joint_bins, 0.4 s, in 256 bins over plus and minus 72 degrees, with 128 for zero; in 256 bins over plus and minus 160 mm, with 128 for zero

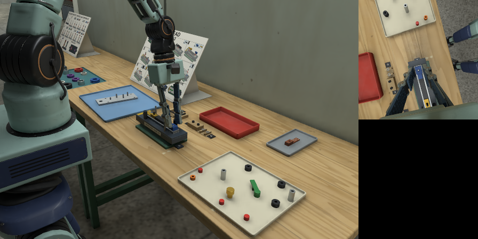R joints -36 30 -29 125 2 31 97, 414 6 90, 0 -23 -97, -100 -1 0, 28. Torso joints 430. Base. Camera -107 -693 522, 55 71 -45, 79 -61 1

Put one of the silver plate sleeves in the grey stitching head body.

144 120 130 129 125 130 104 63 128 128 128 128
